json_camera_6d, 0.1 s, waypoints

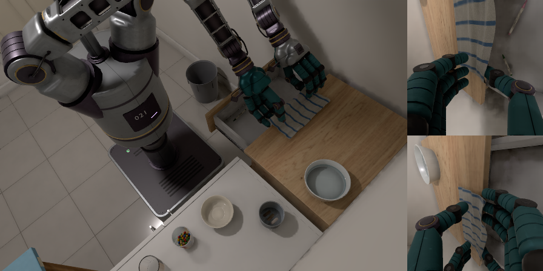R 303 -81 1202, 58 76 27, -34 -7 94, 32, tips 0 -32 232, 37 28 234, 0 29 234, -37 30 234. L 458 -208 1248, 57 77 27, -34 -8 94, 33, tips 0 33 232, 37 -28 235, 0 -28 235, -37 -30 235. Camera 1220, -15 -49 -86
{"right": {"position": [0.303, -0.081, 1.202], "rotation": [-0.737, 0.640, -0.218, -0.341, -0.073, 0.937], "gripper": 0.032, "thumb": [0.000, -0.032, 0.232], "index": [0.037, 0.028, 0.234], "middle": [0.000, 0.029, 0.234], "ring": [-0.037, 0.030, 0.234]}, "left": {"position": [0.458, -0.208, 1.248], "rotation": [-0.747, 0.627, -0.219, -0.339, -0.076, 0.938], "gripper": 0.033, "thumb": [0.000, 0.033, 0.232], "index": [0.037, -0.028, 0.235], "middle": [0.000, -0.028, 0.235], "ring": [-0.037, -0.030, 0.235]}}

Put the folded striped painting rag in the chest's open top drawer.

{"right": {"position": [0.300, -0.083, 1.207], "rotation": [-0.737, 0.640, -0.218, -0.343, -0.076, 0.936], "gripper": 0.020, "thumb": [0.000, -0.027, 0.232], "index": [0.037, 0.023, 0.234], "middle": [0.000, 0.024, 0.234], "ring": [-0.037, 0.026, 0.234]}, "left": {"position": [0.456, -0.209, 1.253], "rotation": [-0.747, 0.628, -0.218, -0.337, -0.075, 0.939], "gripper": 0.019, "thumb": [0.000, 0.027, 0.232], "index": [0.037, -0.023, 0.235], "middle": [0.000, -0.023, 0.235], "ring": [-0.037, -0.024, 0.235]}}
